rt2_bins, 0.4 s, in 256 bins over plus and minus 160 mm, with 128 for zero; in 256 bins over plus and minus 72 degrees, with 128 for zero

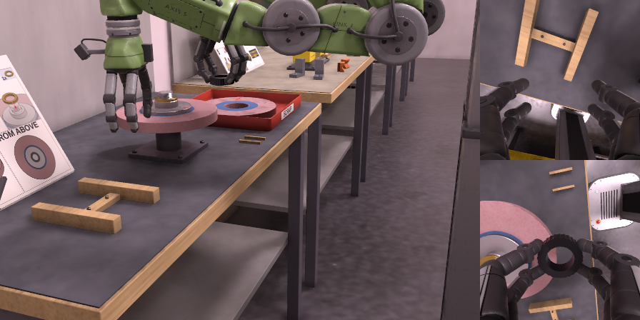R 483 -26 195, -1 0 -100, -99 16 1, 41, tips 19 -28 146, 18 29 146, -18 28 146, -18 -27 146. L 514 327 181, 0 0 -100, 29 -96 0, 80, tips 18 48 147, 18 -48 147, -18 -48 147, -18 48 147. Base. Camera -48 1185 439, 35 -88 -33, -93 -37 -2

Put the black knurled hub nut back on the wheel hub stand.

0 146 131 128 128 127 158 202 128 127 129 129 128 128 129 128 128 129 127 129 128 128 128 128 128 128 94 128 128 128 128 128 128 128 128 128 128 128 128 128 128 128
